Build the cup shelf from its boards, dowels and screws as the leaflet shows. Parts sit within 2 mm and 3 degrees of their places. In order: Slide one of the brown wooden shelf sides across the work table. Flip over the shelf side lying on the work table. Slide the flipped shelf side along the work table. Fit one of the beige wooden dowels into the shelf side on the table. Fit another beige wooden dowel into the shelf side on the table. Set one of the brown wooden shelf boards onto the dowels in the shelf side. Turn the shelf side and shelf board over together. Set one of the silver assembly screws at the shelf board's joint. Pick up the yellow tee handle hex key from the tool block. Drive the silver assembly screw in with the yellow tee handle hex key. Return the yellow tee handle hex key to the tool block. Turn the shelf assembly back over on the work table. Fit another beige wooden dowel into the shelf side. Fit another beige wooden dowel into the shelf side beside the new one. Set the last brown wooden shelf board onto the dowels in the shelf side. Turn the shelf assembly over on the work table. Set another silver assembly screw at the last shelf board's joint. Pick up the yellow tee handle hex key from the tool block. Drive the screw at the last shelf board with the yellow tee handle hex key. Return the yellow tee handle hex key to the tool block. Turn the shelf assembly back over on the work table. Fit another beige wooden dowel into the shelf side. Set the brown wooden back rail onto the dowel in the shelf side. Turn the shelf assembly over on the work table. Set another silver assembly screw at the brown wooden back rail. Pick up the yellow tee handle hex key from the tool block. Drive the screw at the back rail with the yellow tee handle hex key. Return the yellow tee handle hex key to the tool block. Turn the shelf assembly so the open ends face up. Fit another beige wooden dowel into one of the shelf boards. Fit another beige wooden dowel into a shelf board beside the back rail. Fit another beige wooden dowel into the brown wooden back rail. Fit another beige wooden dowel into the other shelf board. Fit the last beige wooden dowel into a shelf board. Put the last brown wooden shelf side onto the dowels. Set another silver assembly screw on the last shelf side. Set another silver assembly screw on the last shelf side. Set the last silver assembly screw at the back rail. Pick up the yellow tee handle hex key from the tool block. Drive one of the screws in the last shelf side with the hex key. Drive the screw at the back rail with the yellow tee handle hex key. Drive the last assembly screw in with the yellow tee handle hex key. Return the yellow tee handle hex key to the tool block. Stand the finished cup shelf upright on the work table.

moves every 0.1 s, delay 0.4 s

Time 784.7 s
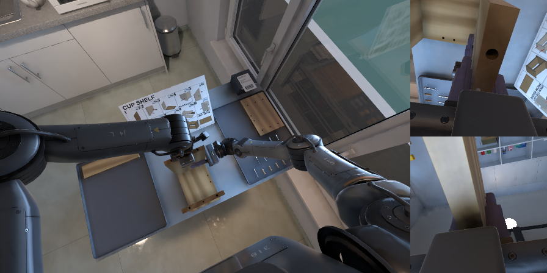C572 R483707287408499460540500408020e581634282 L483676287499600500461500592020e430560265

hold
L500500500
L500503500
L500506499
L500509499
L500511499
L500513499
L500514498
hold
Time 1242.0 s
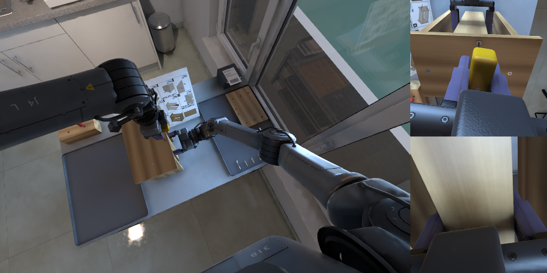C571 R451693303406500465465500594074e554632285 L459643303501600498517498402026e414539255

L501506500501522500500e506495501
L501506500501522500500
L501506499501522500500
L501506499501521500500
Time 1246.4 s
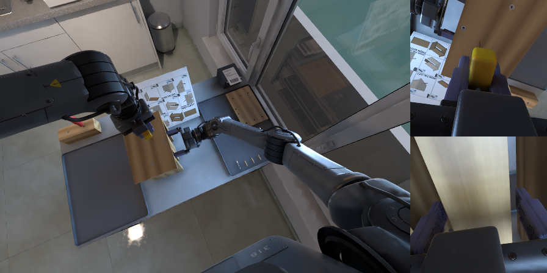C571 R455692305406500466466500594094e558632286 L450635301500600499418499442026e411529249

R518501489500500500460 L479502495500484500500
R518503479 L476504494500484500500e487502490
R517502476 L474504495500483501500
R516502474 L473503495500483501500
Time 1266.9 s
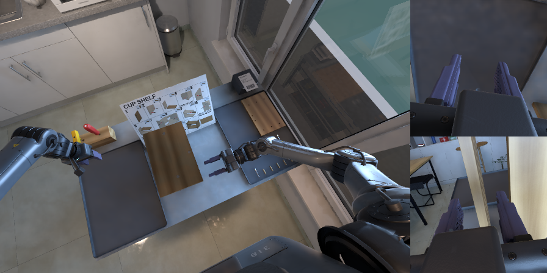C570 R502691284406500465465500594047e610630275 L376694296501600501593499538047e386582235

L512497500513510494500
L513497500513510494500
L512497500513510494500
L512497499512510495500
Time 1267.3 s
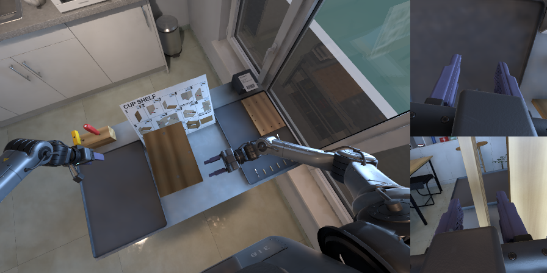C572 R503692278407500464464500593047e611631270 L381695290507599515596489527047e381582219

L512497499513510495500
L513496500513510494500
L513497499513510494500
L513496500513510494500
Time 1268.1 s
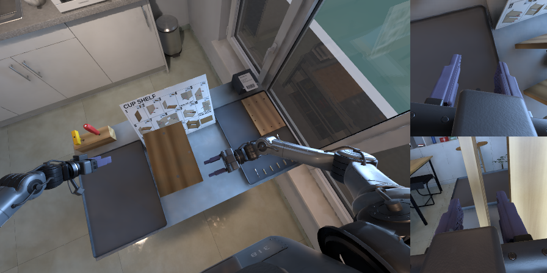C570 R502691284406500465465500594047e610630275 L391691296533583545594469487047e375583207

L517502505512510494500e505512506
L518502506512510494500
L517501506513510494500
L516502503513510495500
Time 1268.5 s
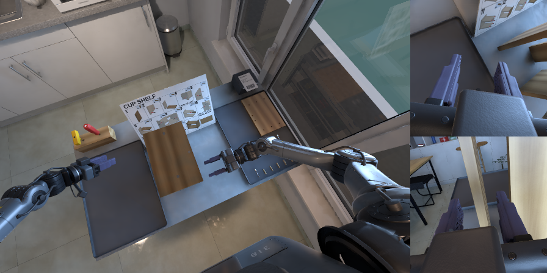C570 R502691284406500465465500594047e610630275 L398690296547569554588466467047e375587203

L516502503513509495500
L516502504512509495500
L517502504512509495500
L517502504513510494500
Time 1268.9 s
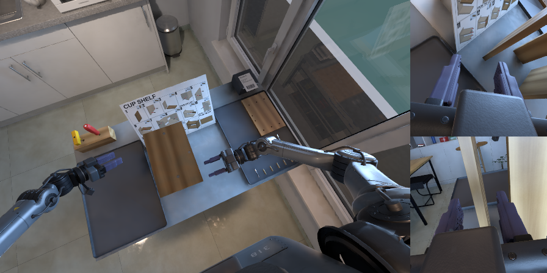C572 R503692278407500464464500593047e611631270 L406692292562554558578466448047e379595200

L517502503513510494500
L518502503512510494500
L517501503512509495500
L517501503512509495500
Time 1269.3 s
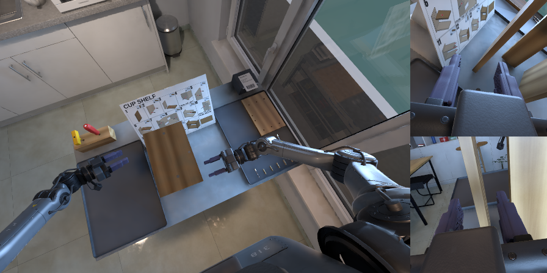C570 R502691284406500465465500594047e610630275 L412691300574538556567473431047e382603210

R497500499 L519501504511509495500
R494500497 L523501506511508495500
R491500494 L527499508510507496500
R487500492 L530498510508506497500
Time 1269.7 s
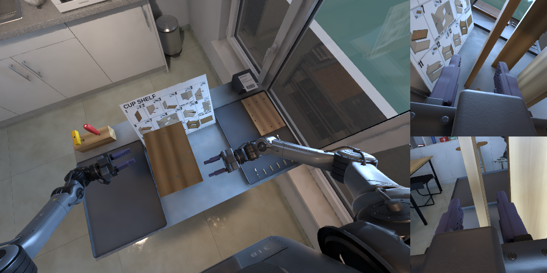C570 R502691284406500465465500594047e610630275 L420692301585520549553482417047e392614216

R484500492 L528498511506505497500
R484500493 L526499510505504498500
R484500493 L522501508503502499500
R483500493 L518502506
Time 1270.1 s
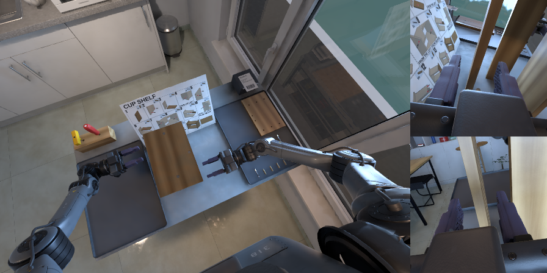C572 R501692277407500464464500593047e610632269 L431693298591506541541494409047e406624218

R482500493 L517501506e506503502
R481500493 L518500507
R483500494 L520500507
R483500493 L518499507
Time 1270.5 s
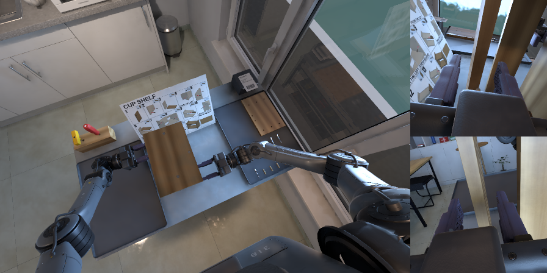C572 R494692273407500464464500593047e606634268 L443693302594500535535499406047e415627225

R484500493 L516500506
R486499494 L515500505
R490500497500501500500 L512500504
R493500499 L508500504
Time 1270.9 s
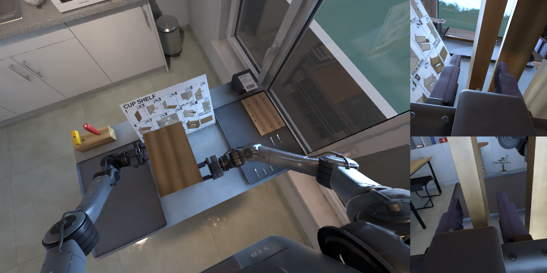C572 R486692270407500464464500593047e601637267 L451693305594500535535499406047e417628226

R497500500 L504500502
hold
R500500500
hold
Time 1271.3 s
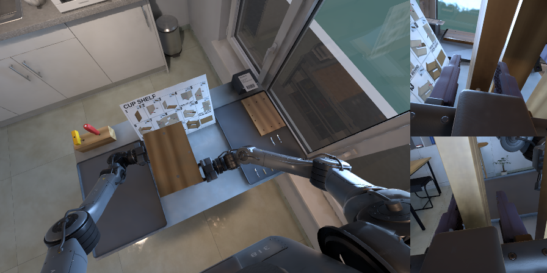C570 R479691274406500465465500594047e597638271 L457692313594500535535499406047e416627232

R500500500500500500460 L500500500500500500460
R500500500499500500460 L500500500500500500460
R500500499499499500460 L500500500500501500460
R500500499500499500460 L500500499500501500460
R500500500500500500470 L500499500500500500470
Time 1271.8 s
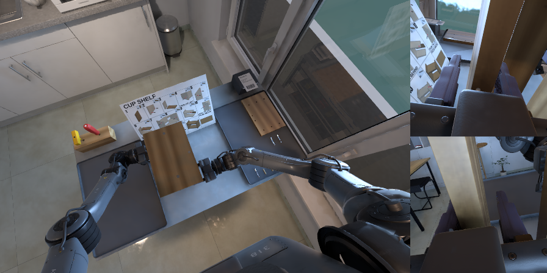C570 R478691274406500465465500594047e596638271 L458692313594500535535499406047e417627233

hold
R500500500
hold
hold
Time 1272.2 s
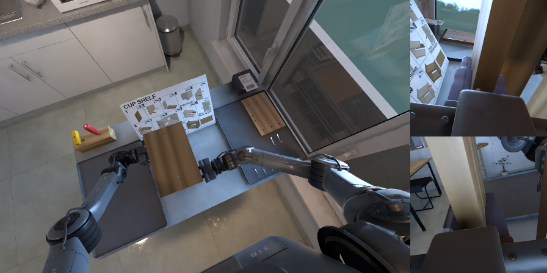C570 R478691273406500465465500594020e596638271 L458692313594500535535499406021e417627233

hold
R500498500 L500498499
R500495499 L500496499
R500491500 L500491500
R499487502 L499487503
R498486503 L498486503
R499486501 L499485501
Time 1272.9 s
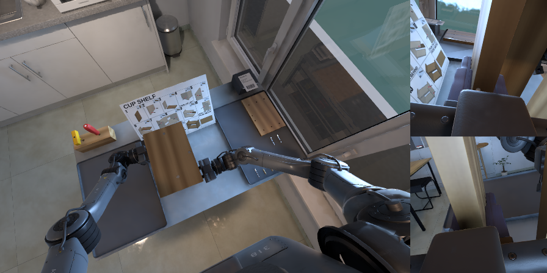C570 R478691273406500465465500594020e596638271 L458692313594500535535500406021e416627232

R499489500 L500488500
R499493501 L500492501
L500496501
hold
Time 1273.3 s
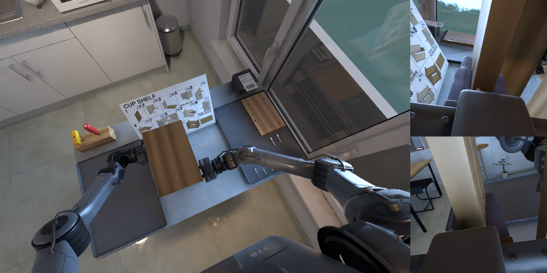C570 R478687273406500465465501594020e599637271 L458688313594501535535499406021e411624231

hold
hold
R499498501
hold
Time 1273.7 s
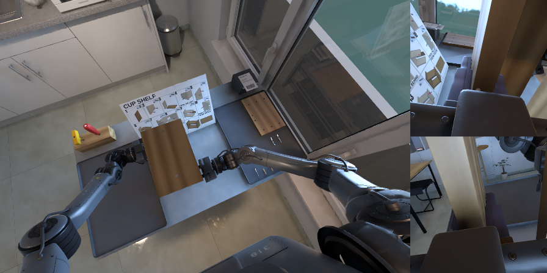C570 R478684273406500465465501594020e600637271 L458685313594501535535499406021e407621230

L500497501
L499497502501500499500
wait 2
L500498501
hold
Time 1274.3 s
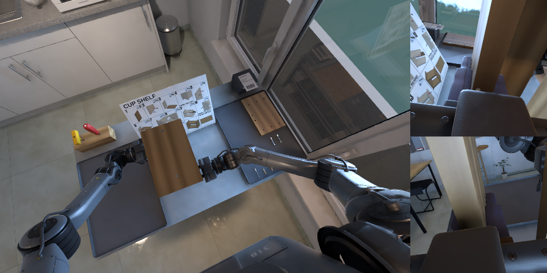C570 R478684273406500465465501594020e600637271 L458685313594501535535499406021e407621230

R500499500501500501500 L500496500502500500500
R501500499504500502500 L500492499504500501500
R501500498507500503500 L501486497508500502500
R501501497511500504500 L502480496511501503500
R501501496513500506500 L503477494514501505500
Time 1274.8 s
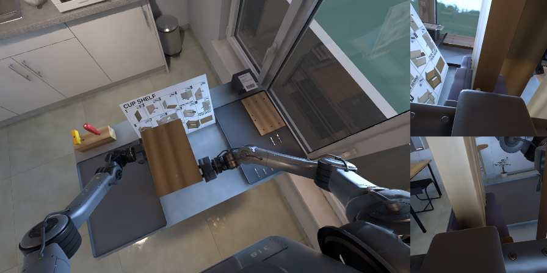C570 R478684273406500465465500594020e600637271 L458685313594501535535500406021e407622230

R502502496515500506500 L503475491516500506500
R501503496516499506500 L503476489517500506500
R501506498516499506500 L504478489517501506500
R501509499515500506500 L505482488516501506500
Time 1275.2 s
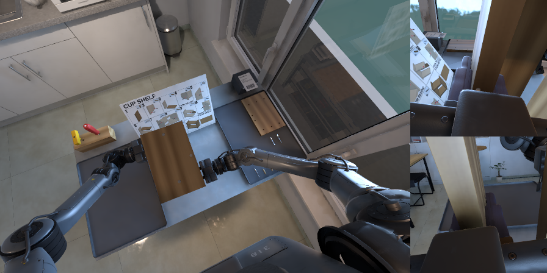C570 R479685272406499465466485593020e601636271 L459679311594501535534515407021e401617229

R501511499515500506500 L504486487516501506500
R500513500515500506500 L504489486516501506500
R499514501515500506500 L505490486516501506500
R498515503516500506500 L506492485517501506500
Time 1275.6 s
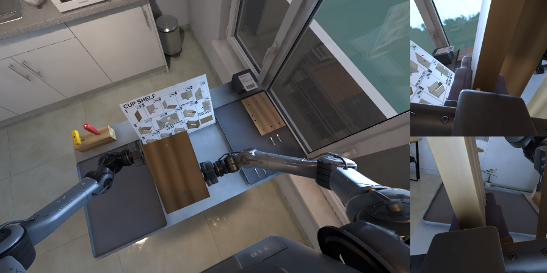C570 R480688270407498464469458585020e600636272 L461670306593503536531542415021e392607227

R498517504516500506500 L506496484517501506500
R498519504515500506500 L507500484516501506500e496497495
R498520505514500506500 L506503484515501506500e496500492
R497520506514500506500 L506504484515501506500e497503490
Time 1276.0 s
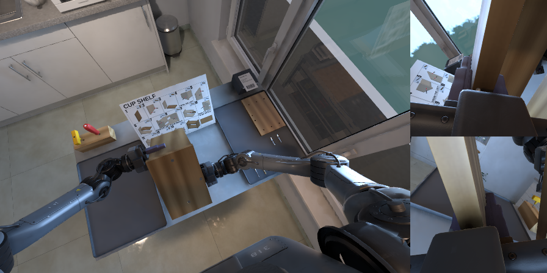C570 R480695270407497464474435571020e596637274 L463666300593503537526565429021e387601225

R497520507515500506500 L507504484516501506500e497503489
R497517508516500506500 L507502484516501507500e497502489
R496512508515500506500 L507499483516501507500
R496507508515500506500 L506496483516501506500e495498490
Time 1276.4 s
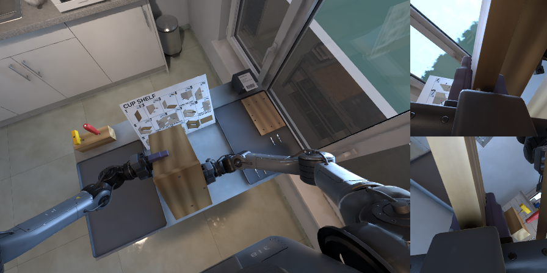C572 R480705265407496462482416552020e589639271 L467668287592504538518584448021e386600217

R496502509515500506500 L505494484515501506500e494498487
R496500509514500506500 L506493485515501506500e494498486
R496499510515500506500 L506494485515501506500e495499486
R496498510516500506500 L506495484516501506500e496499486
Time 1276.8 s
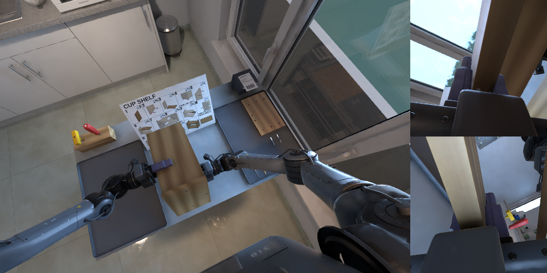C572 R479712268408495461493404528020e579641272 L471669280592505539507596472021e385601212

R495497511516500507500 L506495485516501507500e497500487
R495496511515500507500 L506496486516501507500
R496496511515500506500 L505497487516500506500
R497494512515500506500 L506498488516500506500e499502491
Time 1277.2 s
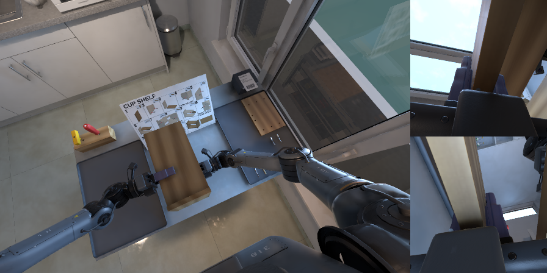C570 R476711278408496460503400503020e574639280 L473666278592504540497600497021e381599212

R496493512516500506500 L506499488516500507500
R494490512516500507500 L505499487517500507500
R494489512516500507500 L504500488517500507500e500503491
R495488512516500507500 L504500489516500507500
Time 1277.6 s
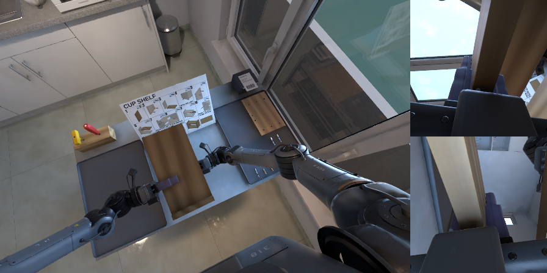C570 R474710283409496459514403478020e571638282 L476666272591504541486597522021e380599208

R496488511515500506500 L504501490516500506500
R496488511515500506500 L504504491516500506500
R496489511516500507500 L504507492516500507500e503507497
R495491511516500507500 L503511493517500507500e504511493
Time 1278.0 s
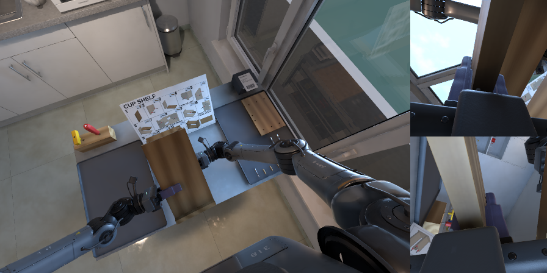C570 R472706288409496458525415454020e570636285 L478667266591504542475585546021e380601205

R495493509516500507500 L502514493517500507500
R496494509516500507500 L502516494516500507500
R497494509515500507500 L502517496516500507500
R497496509515500507500 L501519497516500507500
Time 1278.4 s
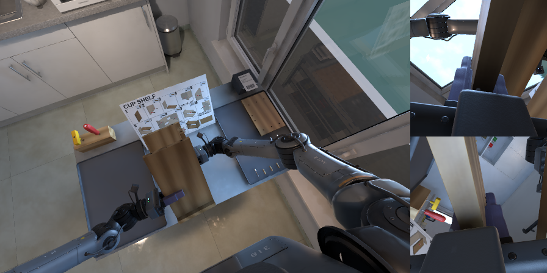C572 R471702287410498457533432434020e572634284 L481671256590502543467568566021e382604197

R498498508516500507500 L501523497516500507500
R498501507516501507500 L500527497517501507500
R500504507516501507500 L499530498517501507500
R500506506515501506500 L499531499515501506500
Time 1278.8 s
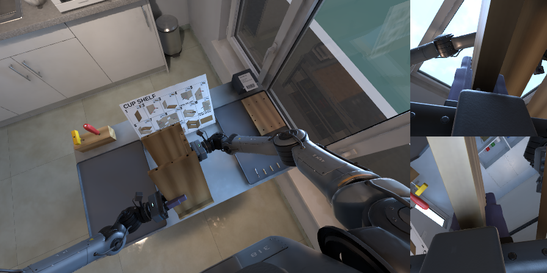C570 R468699296410499457539455419020e569631292 L481678259590501543461545581021e384609203

R500506505514501505500 L498530500514501506500
R500505504511501504500 L499525500512501505500
R500503503508501503500 L499517501508501504500
R499501502504500501500 L499509501504500503500
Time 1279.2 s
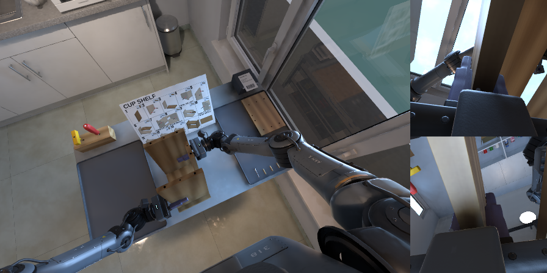C572 R469702293409499459541482411020e567633285 L482693252591500541459518590021e392619200

hold
R499499501500500499500
L499500501
hold
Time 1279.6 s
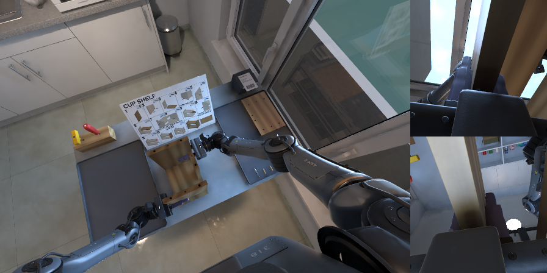C572 R469704294408499460540499408020e564635282 L482703251592499539461501592021e401627200

hold
L499499501
B504499500
B516498499
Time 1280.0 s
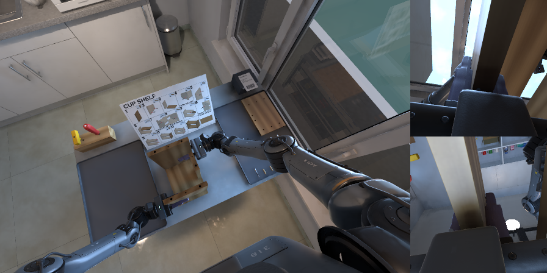C570 R468703300408499461539500408020e562634287 L481702257592499539461500592021e400627206

B529496499
B534495499
B526496499
B511498499
hold
